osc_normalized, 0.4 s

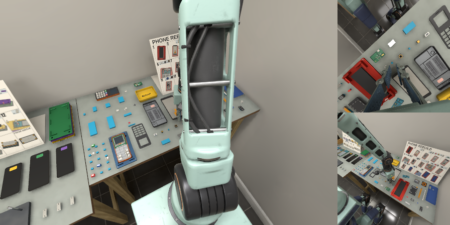R 365 -163 47, 0 0 -100, 45 89 0, 20. Base. Camera -13 101 660, 55 -28 -78, -45 -89 0

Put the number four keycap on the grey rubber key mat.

[-0.009, -0.070, -0.025, 0.002, 0.000, -0.364, 0.71, 0.000, 0.000, 0.000]
